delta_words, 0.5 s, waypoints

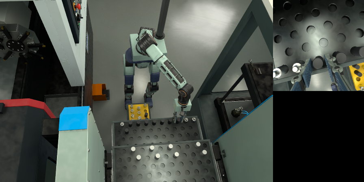R 333 1410 536, 2 97 -26, -100 0 -8, 34. Base. Camera 1723, 3 88 47, 100 -4 0

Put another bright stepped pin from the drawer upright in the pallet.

R up 16 tipaway 0 open 4 B500500500
